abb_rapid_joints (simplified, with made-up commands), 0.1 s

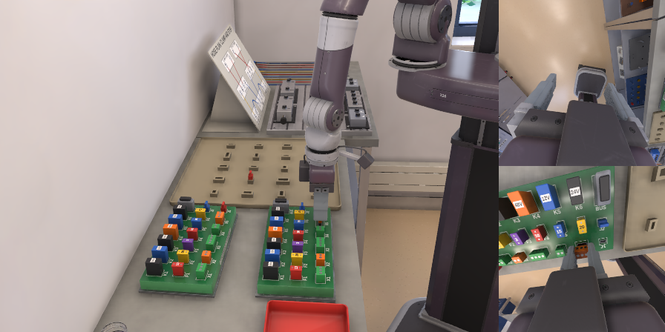R joints 9 38 38 91 0 12 52, 410 -246 64, 0 0 -100, -87 -49 0, 24. L joints 1 37 24 76 0 43 -1, 523 196 193, 0 0 -100, 0 -100 0, 94. Torso joints 831. Base. Camera 1205 176 644, -70 -54 -46, -59 81 -4
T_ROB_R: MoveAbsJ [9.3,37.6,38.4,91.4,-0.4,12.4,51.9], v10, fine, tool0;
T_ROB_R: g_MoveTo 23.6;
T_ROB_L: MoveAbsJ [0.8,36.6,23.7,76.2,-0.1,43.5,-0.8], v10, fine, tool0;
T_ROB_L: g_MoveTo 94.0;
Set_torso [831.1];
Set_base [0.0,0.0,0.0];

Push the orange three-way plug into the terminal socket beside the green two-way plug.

T_ROB_R: MoveAbsJ [9.2,38.0,38.5,91.2,-0.5,12.2,52.0], v20, fine, tool0;
T_ROB_R: g_MoveTo 0.0;
